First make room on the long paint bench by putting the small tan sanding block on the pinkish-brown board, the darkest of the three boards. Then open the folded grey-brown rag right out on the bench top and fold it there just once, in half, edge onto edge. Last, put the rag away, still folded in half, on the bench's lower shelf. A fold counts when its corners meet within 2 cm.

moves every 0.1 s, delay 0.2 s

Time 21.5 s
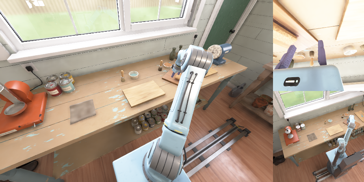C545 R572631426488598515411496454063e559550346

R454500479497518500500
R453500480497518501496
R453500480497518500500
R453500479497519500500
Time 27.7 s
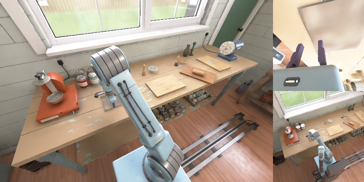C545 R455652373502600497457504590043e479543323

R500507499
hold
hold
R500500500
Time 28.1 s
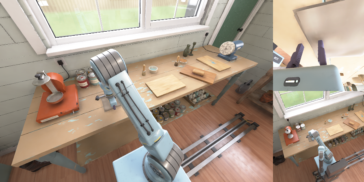C545 R455657373502600496457504590043e477546326

hold
R500501500
hold
R500501500
R500502500
hold
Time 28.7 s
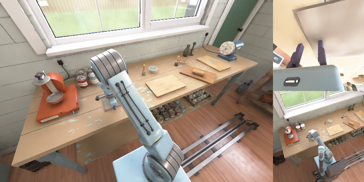C545 R454658373502600496457504590043e477546326

R500501500
R500501500
R500502500
R500502500
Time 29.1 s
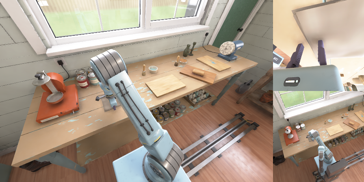C545 R454658373502600496457504590043e477547326

hold
R500501500
hold
hold
hold
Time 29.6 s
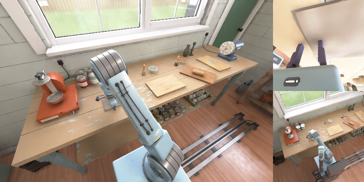C545 R454659373502600496457504590043e477547326

hold
R500501500
hold
hold
R500502500
hold
R500501500
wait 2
R502501496
R506501488
R509501481
R509501480
R509501480
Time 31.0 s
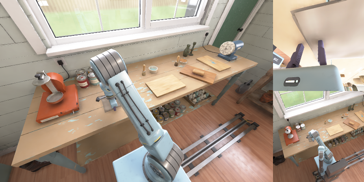C545 R456659370502600496457504590043e478545324

R510500479
R509500481
R507500485
R505501490
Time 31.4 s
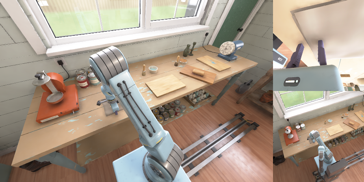C545 R460659362502600496457504590043e479542321

hold
hold
hold
R500500500500500500470
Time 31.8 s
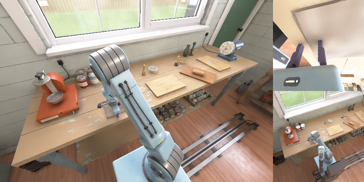C545 R462659358502600496457504590043e480540319

hold
hold
hold
hold
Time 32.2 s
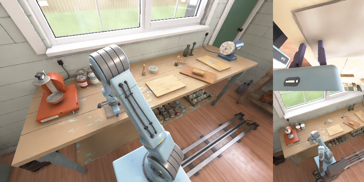C545 R462659358502600496457504590030e480540319

hold
R500500500500500500487
R500499500
hold
hold
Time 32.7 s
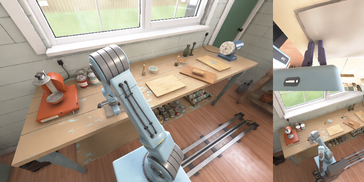C545 R462659357502600496457504590013e481540319

hold
hold
hold
R497490504
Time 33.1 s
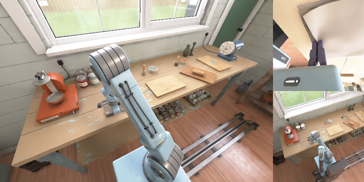C545 R462658358502600496457504590002e481540319

R495477509501500500500
R493465515502500501500
R491460520502501501500
R488460525
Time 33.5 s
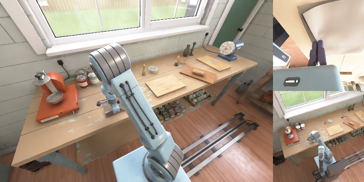C545 R461654359502600497457504590002e482538317

R486464528
R484467533499500499500
R483472535
R481481539499500499500
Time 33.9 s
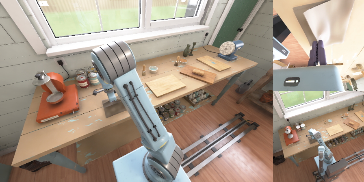C545 R455635371501600498458502591002e485536315

R480489542498500500500
R479499544498500500500
R480508543499500499500
R481517541499500499500
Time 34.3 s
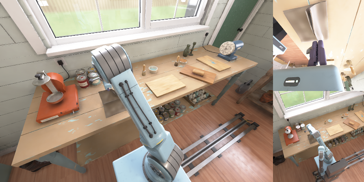C545 R447627388502600495458505590002e479545327

R482525538499500500500
R484532535
R486535530499500500500
R488533523
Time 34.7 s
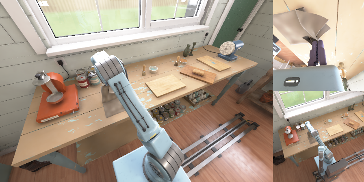C545 R440633403504600493458508590002e474559338

R491529518
R493525514
R495524512500500500500
R496521509
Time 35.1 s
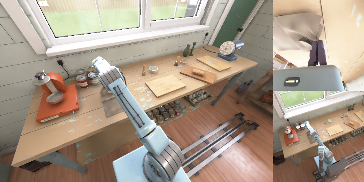C545 R435646414504600492458509590002e471577349

R496517507
R498509504
hold
R500500500
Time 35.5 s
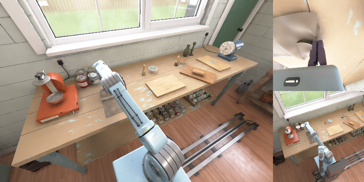C545 R433655418504600492458509590002e470587353

hold
R500500500499500500515
R500498500
R499498502500500500523
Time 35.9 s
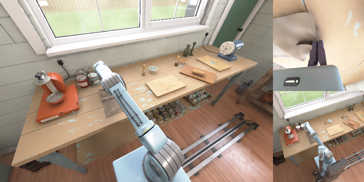C545 R433656419504600492458509590002e470588353

R498496504
R497492506500500500510
R498484505
R499477503500499500504
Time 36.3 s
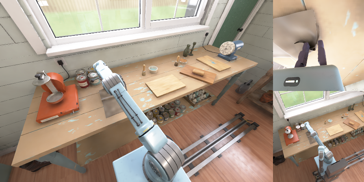C545 R432655419504600492457509590026e470590354

R501475498500496500500
R503479494500492500500
R503487493500488501500
R502494494500484501500
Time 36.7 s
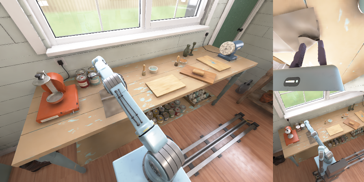C545 R432646420504600492455509589036e471589355

R502499495500482501500
R503499495500482501500
R503499495500482500500
R503500495500482500500
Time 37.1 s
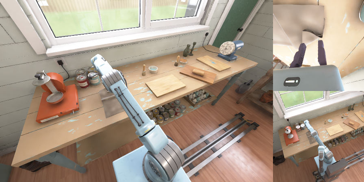C545 R433643418504600493437508577036e471582352

R502501493500482501500
R503500493500482501503
R503500494499482501500
R503500494499482501500
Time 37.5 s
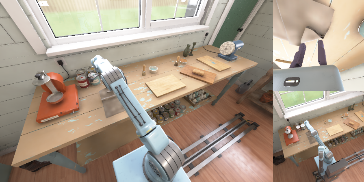C545 R434643415505600494418507557036e472576350

R504501494500482501500
R503501493500481501500
R503500494500481501500
R503501494500482501500
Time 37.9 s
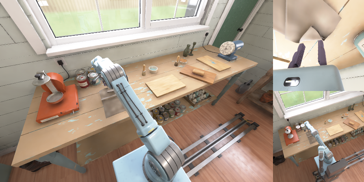C545 R435643413505600495406506533039e474572348

R503500494500483500500
R502501493500482500500
R502501494500482501500
R503500494500482501500
